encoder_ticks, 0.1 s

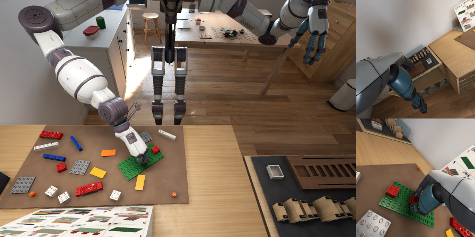R joints 90 46 -104 92 58 -31 31, 747 -153 41, 1 3 -100, 83 55 2, 9, tips 21 37 154, 24 78 156, 9 55 82. L joints 8 59 44 127 70 -100 14, 454 544 410, 0 0 -100, -100 0 0, 119, tips 21 13 152, 30 -130 154, 6 -130 154. Torso joints 532. Base. Camera 1140 -51 748, -66 9 -74, 6 100 6
3070,2567,870,3099,2712,1700,2401,9,21,37,154,24,78,156,9,55,82,2142,2722,2553,3493,2850,909,2203,119,21,13,152,30,-130,154,6,-130,154,532,0,0,2048

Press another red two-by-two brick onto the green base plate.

3068,2568,871,3098,2705,1703,2404,0,23,46,152,24,70,154,9,55,82,2143,2724,2553,3492,2850,910,2204,119,21,13,152,30,-130,154,6,-130,154,531,0,0,2048
